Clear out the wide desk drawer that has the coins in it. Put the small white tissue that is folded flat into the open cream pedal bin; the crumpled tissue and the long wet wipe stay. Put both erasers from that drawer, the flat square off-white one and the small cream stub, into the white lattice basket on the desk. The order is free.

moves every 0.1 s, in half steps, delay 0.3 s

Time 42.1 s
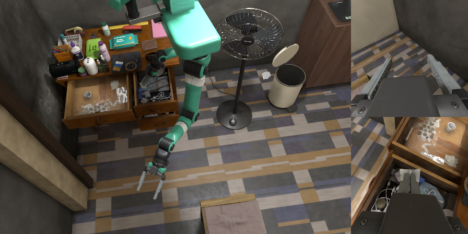C558 R422867544443580482458490590003e510806575 L439832350457548424413500549080e494815450

B463550463
B466545466
B469540469
B472535473
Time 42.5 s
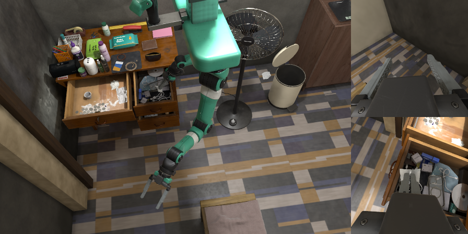C558 R449867535441580489469490595003e541806555 L443832340448548429419500559080e509815433

B477530477
B481524482
B486517486
B491511491
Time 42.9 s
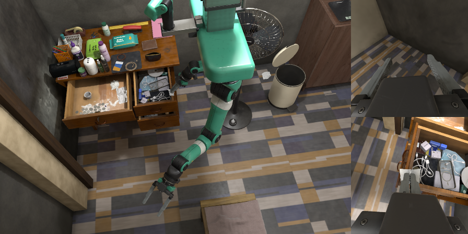C558 R467867526441580494477490597003e561806538 L444832333443548434425500566080e519815420

hold
B495501496
B488498491
B478497484
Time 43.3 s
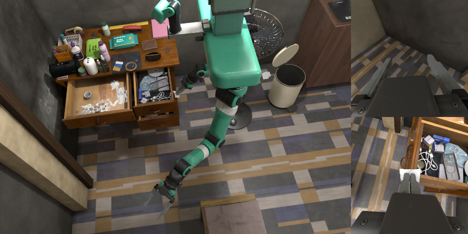C558 R474867523440580496480490598003e570806530 L445832330440548436427500568080e523815413

B469496477
B460496470
B451496464
B444496458
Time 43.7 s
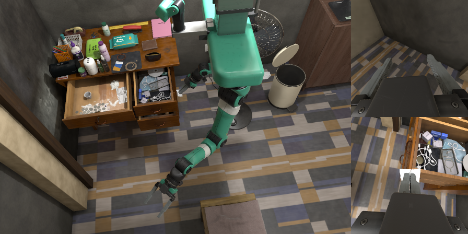C558 R481867526440580498483490598003e576806529 L446832334438548438429500570080e526815414

B438495454
B433495450
B429494447
B426494444
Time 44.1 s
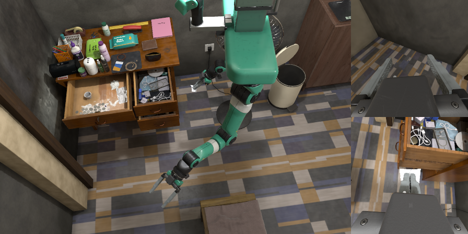C558 R506867533441580504493490599003e598806528 L451832347432548444437500577080e538815417

B424494443
B424495443
B424495443
B426495444
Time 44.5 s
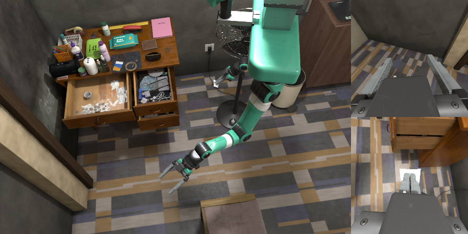C558 R543867541442580513508490599003e633806521 L461832364425548455449500586080e557815421

B429494447
B434494450
B439495454
B445496458
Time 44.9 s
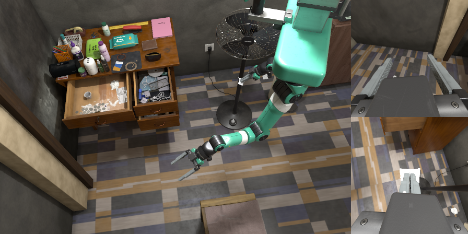C558 R583867541444580522524490597003e669806508 L475832380419548467463500593080e578815421

B452496464
B460496470
B469496477
B478497483
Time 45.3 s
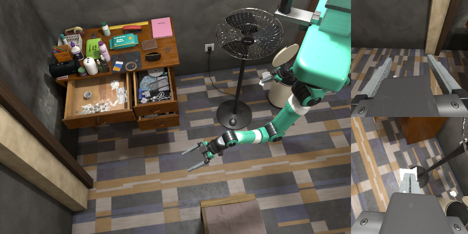C558 R614867538448580529536490593003e697806493 L487832391415548478475500597080e595815419

B488498490
B496497496
B503489496
B508476492
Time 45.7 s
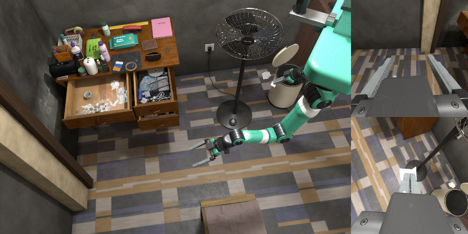C558 R630867535449580532541490591003e711806484 L493832396414548483481500598080e604815417

B512461486
B514449482
B516440479
B517436478
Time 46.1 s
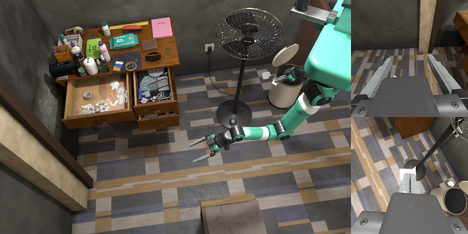C558 R633867540450580533543490590003e713806487 L494832404414548485483500599080e606815421

B518436478
B517439479
B515446481
B512456485
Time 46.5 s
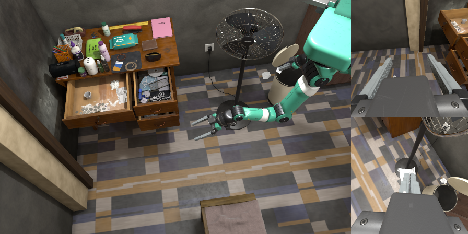C558 R645867565452580536548490587003e721806506 L498832437413548490488500599080e610815446

B509469489
B505484494
hold
hold
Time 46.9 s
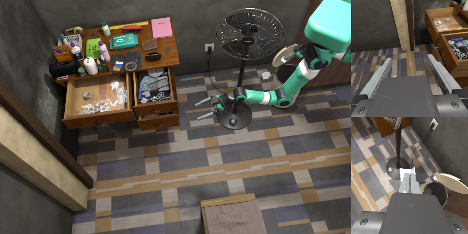C558 R656867586454580538552490585003e730806524 L504832466413548494493500600080e616815470

hold
hold
hold
hold
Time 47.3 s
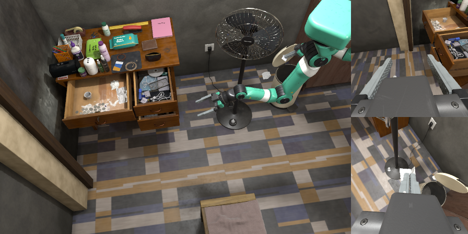C558 R657867588454580538553490584003e732806527 L504832468413548495494500600080e618815474

hold
R500506500 L500506500
R500514500e500514500 L500514500e500514500
R500524500e500526500 L500526500e500526500
R500536500e500540500 L500536500e500540500
R500546500e500548500 L500546500e500548500
